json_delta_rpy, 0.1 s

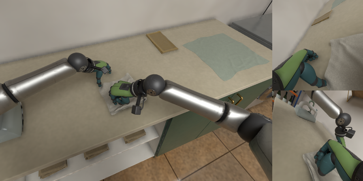R 480 91 40, 9 26 -96, 34 90 27, 0, tips 21 44 81, 17 48 124, 6 43 74, -10 40 67, -22 38 59. L 656 172 17, 6 -2 -100, -94 35 -6, 85, tips 14 3 124, 21 -97 125, 4 -97 126, -13 -98 121, -28 -97 106. Camera 127 1 547, 64 0 -77, 1 -100 0

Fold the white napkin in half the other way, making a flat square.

{"left": {"position": {"x": 1.9, "y": -2.3, "z": 0.0}, "grip": 0.88}}
